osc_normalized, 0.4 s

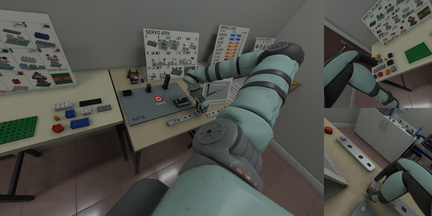R 208 -568 820, -9 -24 -97, -98 20 4, 16, tips 12 20 104, 13 59 106, 6 37 62. L 492 251 1102, 0 0 -100, -100 0 0, 81, tips 13 10 103, 18 -89 104, 3 -90 105. Base. Head -49 41. Camera 173 -65 1262, 32 -57 -75, -73 -66 18

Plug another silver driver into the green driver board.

[0.000, 0.000, 0.000, 0.000, 0.000, 0.000, 0.80, 0.005, 0.026, 0.000, 0.000, -0.037, 0.000, 0.000, 0.000, 0.000, 0.000, 0.000, 0.000, 0.000, 0.000, 0.000, -1.00, 0.000, 0.000, 0.000, 0.000, 0.000, 0.000, 0.000, 0.000, 0.000, 0.000, 0.000, 0.000, 0.000, 0.000]
